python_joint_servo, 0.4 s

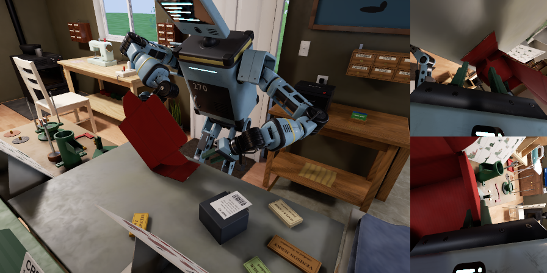R joints 137 3 -120 97 80 -102 -107, 522 -110 992, 42 -65 -63, 8 -67 74, 9. L joints 44 66 -29 111 107 -54 66, 455 253 885, 22 -77 -60, 65 -34 68, 46. Torso joints 423. Base. Camera 1112 695 1424, -72 -50 -48, -58 81 2
right.servo_j([2.383, 0.052, -2.089, 1.702, 1.398, -1.784, -1.874])
right.gripper.move(0.009)
left.servo_j([0.760, 1.144, -0.514, 1.943, 1.867, -0.946, 1.149])
left.gripper.move(0.046)
torso.move(0.423)
base.move(0.000, 0.000, 0.000)

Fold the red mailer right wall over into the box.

right.servo_j([2.399, 0.012, -2.120, 1.666, 1.368, -1.814, -1.950])
right.gripper.move(0.000)
left.servo_j([0.777, 1.117, -0.490, 1.880, 1.863, -1.023, 0.841])
